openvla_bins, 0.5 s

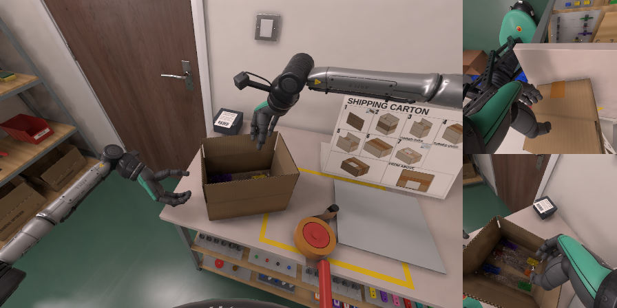R 75 -38 551, -13 87 48, -10 -50 86, 38, tips 15 21 124, 21 73 126, 4 73 126, -13 74 122, -27 76 110. L -144 95 608, 99 -7 15, -3 -97 -25, 51, tips 15 -14 125, 21 -80 125, 4 -80 125, -12 -80 122, -28 -82 110. Base. Head 0 45. Camera 1435, 0 -69 -72

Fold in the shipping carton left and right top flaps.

154 117 123 116 162 183 236 128 113 128 128 143 128 128 143 128 128 143 128 128 142 124 126 124 126 140 116 146 237 128 138 128 128 118 128 128 118 128 128 118 128 128 119 125 128 128 128 128 128
